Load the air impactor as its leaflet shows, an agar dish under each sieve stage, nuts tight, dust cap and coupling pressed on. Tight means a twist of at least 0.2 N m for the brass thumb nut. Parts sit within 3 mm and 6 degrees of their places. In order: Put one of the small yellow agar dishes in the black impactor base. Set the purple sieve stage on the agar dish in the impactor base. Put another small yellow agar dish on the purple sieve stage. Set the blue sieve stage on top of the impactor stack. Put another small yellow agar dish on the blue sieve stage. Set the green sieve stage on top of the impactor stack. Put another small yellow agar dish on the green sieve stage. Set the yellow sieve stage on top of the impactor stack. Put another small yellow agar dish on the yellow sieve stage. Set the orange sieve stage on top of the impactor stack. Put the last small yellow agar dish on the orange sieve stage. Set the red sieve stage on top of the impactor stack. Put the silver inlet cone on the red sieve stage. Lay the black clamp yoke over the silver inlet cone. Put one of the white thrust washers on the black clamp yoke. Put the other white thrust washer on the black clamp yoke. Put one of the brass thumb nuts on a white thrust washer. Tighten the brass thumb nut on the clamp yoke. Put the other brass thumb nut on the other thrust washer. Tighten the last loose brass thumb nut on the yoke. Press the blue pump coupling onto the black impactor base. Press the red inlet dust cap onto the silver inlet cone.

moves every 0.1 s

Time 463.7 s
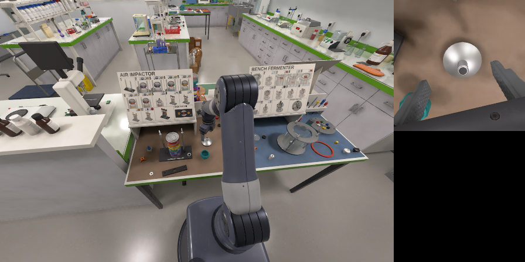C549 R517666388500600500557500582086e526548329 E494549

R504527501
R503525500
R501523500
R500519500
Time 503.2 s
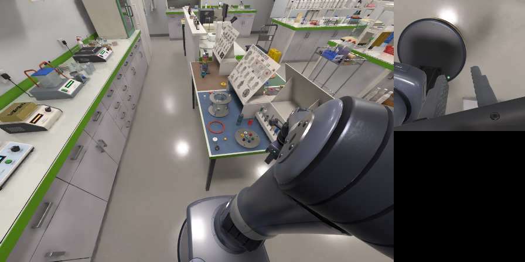C549 R579624321500600500586500552034e532523265 E494549

B500470500
B500466500
B500462500
B500458500
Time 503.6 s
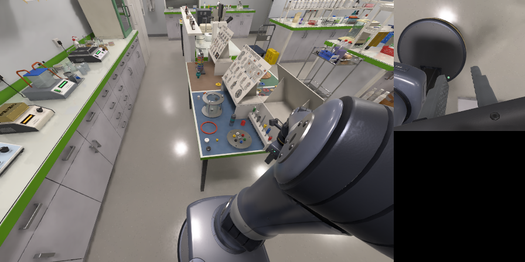C549 R579624321500600500586500552034e531523264 E494549

B500454500
B500450501
B500447501
B500444500
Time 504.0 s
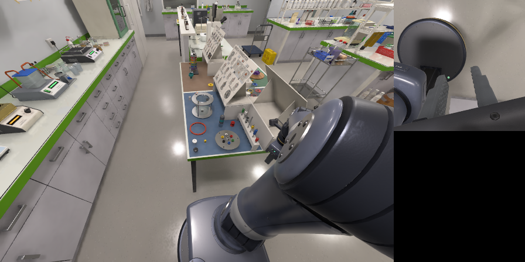C549 R579624321500600500586500552034e530523264 E494549

B500441500
B500437501
B500435501
B500433500
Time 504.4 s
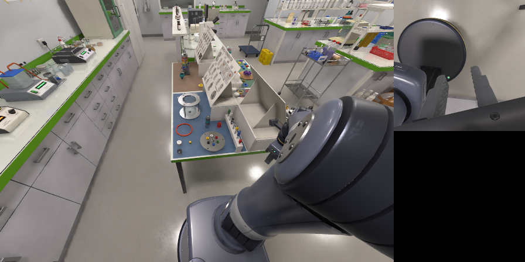C549 R579624321500600500586500552034e530523264 E494549

B500431500
B500429500
B500427501
B500427501
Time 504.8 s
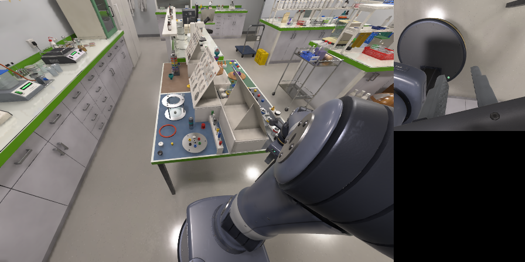C549 R579624321500600500586500552034e529523264 E494549

B500426500
B500424500
B500425501
B500425501
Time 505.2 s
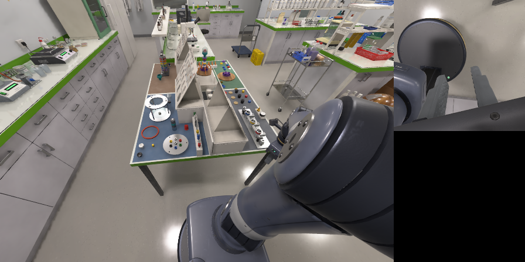C549 R579624321500600500586500552034e533523265 E494549

B500425500
B500426500
B500427501
B500428501
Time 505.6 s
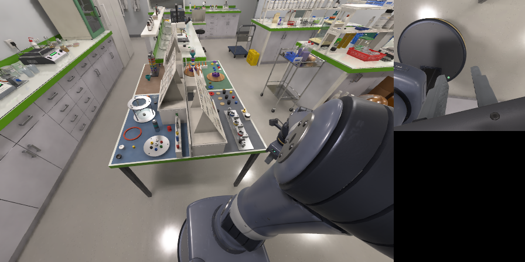C549 R579624321500600500586500552034e529523264 E494549

B500429500
B500430500
B500433500
B500436501
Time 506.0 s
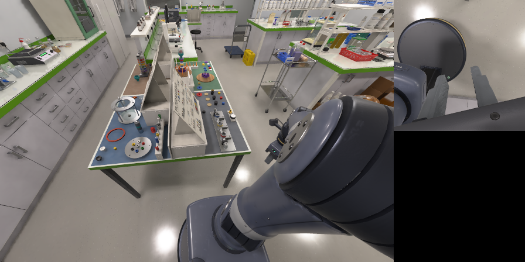C549 R579624321500600500586500552034e530523264 E494549

B500438501
B500442500
B500443500
B500448500
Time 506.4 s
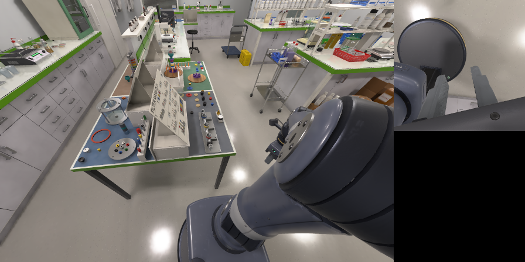C549 R579624321500600500586500552034e530523264 E494549

B500451500
B500455500
B500458501
B500463501
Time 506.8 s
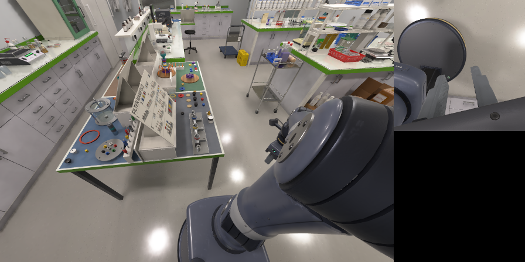C549 R579624321500600500586500552034e531523264 E494549

B500467500
B500472500
B500475500
B500480500
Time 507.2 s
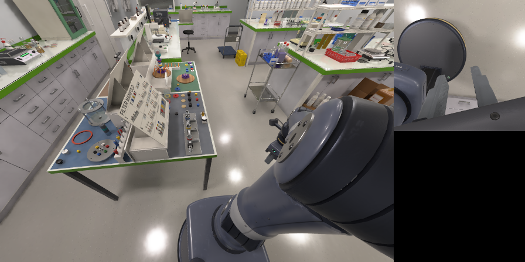C549 R579624321500600500586500552034e532523265 E494549

B500485500
B500490500
B500494500
B500497501
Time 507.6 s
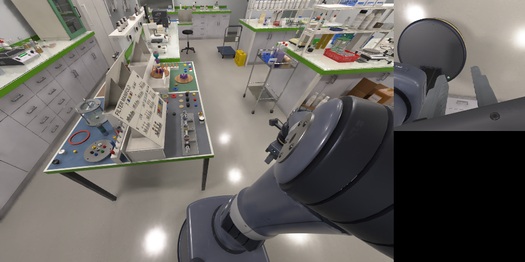C549 R579624321500600500586500552034e533523265 E494549

B500496506
B501491513
B501485519
B501480526
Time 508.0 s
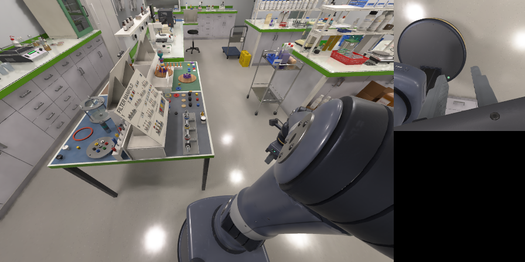C549 R579624321500600500586500552034e534523265 E494549

B501475533
B502470540
B502465546
B503461552
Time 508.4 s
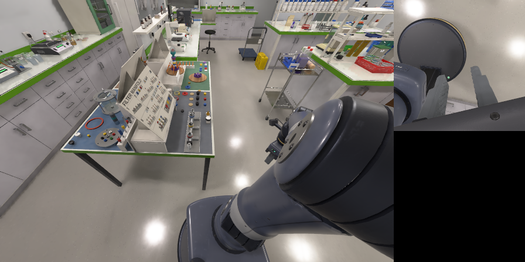C549 R579624321500600500586500552034e534523265 E494549

B503457556
B504453561
B504450566
B505447571
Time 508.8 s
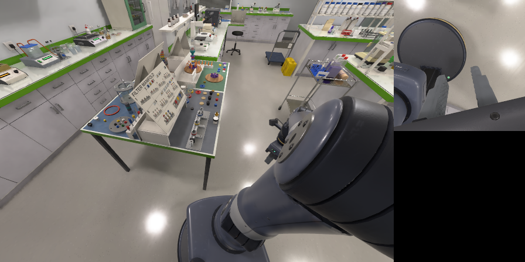C549 R579624321500600500586500552034e531523265 E494549

B505444575
B505442576
B506440579
B506438582
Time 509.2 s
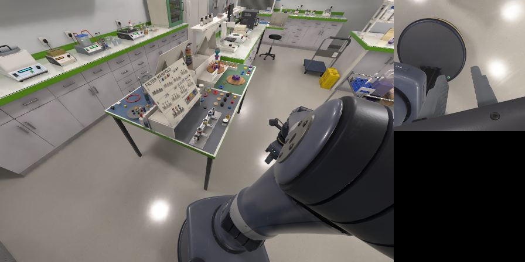C549 R579624321500600500586500552034e530523265 E494549

B506437584
B506436585
B507437584
B507437584
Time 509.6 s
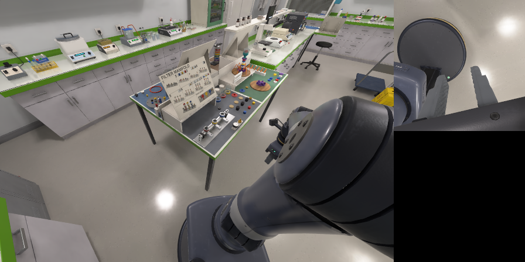C549 R579624321500600500586500552034e533523265 E494549

B506437583
B506438581
B506439580
B505442577
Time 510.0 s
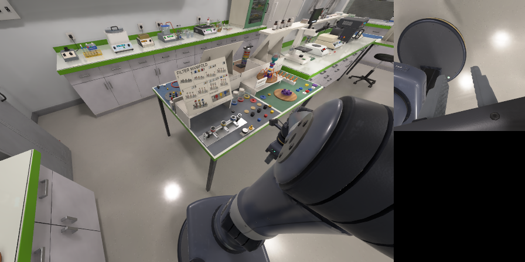C549 R579624321500600500586500552034e530523265 E494549

B505444574
B505448570
B504451566
B504454561
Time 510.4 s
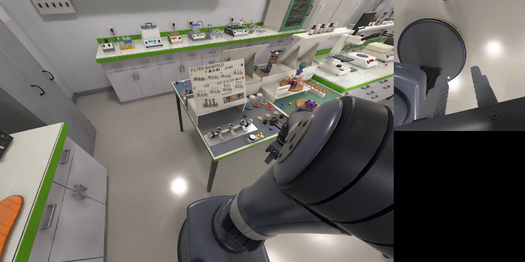C549 R579624321500600500586500552034e531523265 E494549

B503457557
B503462550
B502466545
B502470539
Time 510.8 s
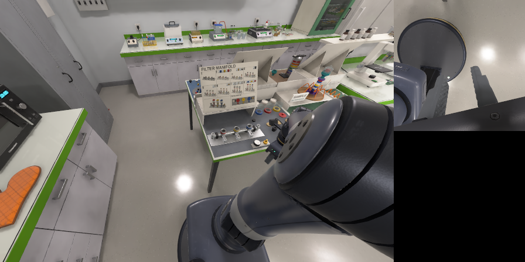C549 R579624321500600500586500552034e532523265 E494549

B501475533
B501480525
B501485519
B500491512
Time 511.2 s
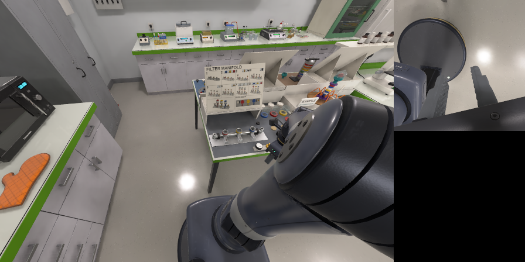C549 R579624321500600500586500552034e532523265 E494549

B500496506
hold
hold
hold
hold
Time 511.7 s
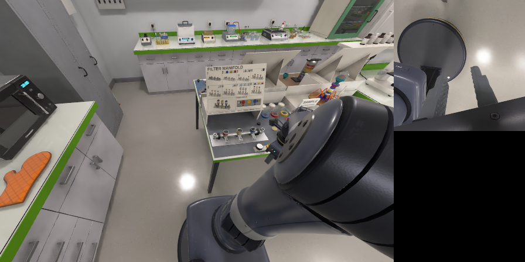C549 R579624321500600500586500552034e533523265 E494549

B500498500
B500495500
B501491500
B501488500
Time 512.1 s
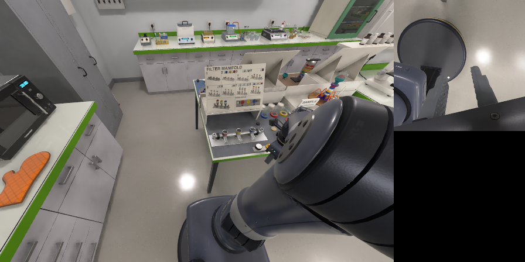C549 R579624321500600500586500552034e533523265 E494549

B502484501
B502480501
B502475500
B502472500
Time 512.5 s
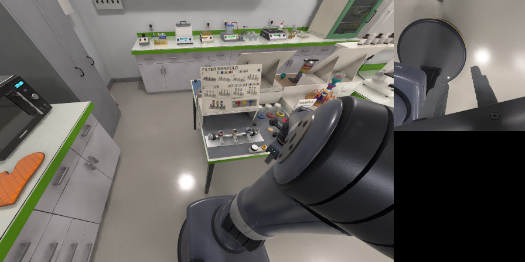C549 R579624321500600500586500552034e534523265 E494549

B503469501
B504466501
B504462501
B504458501
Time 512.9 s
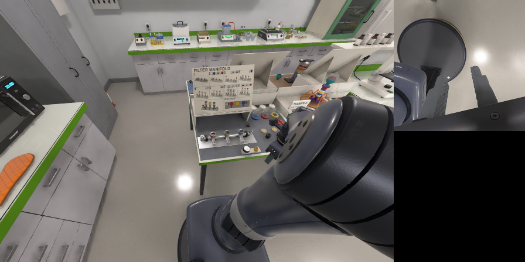C549 R579624321500600500586500552034e534523265 E494549

B504455501
B504453501
B504450501
B505446501
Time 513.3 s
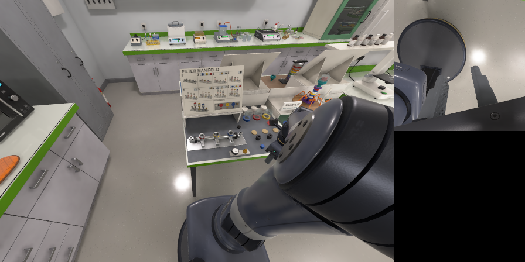C549 R579624321500600500586500552034e534523265 E494549

B506444501
B506442501
B506439501
B506436501
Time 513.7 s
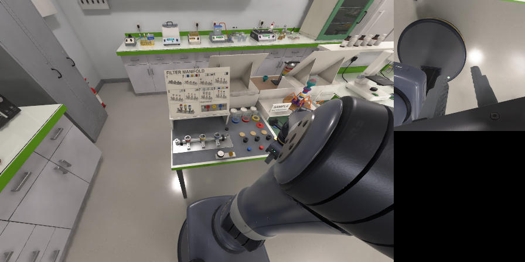C549 R579624321500600500586500552034e534523265 E494549

B506434501
B506432501
B506430501
B506430502
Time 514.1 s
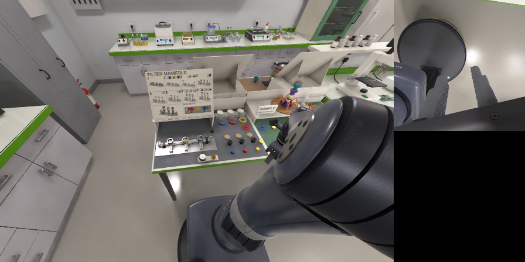C549 R579624321500600500586500552034e533523265 E494549

B507429502
B507427501
B507426501
B507426502
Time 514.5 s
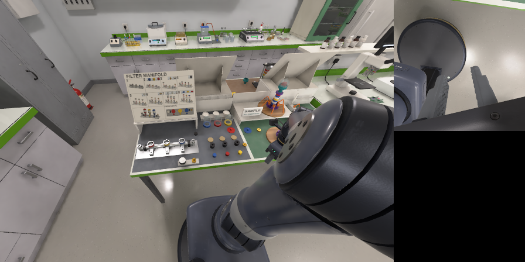C549 R579624321500600500586500552034e533523265 E494549

B507425502
B507424501
B507423501
B507424502
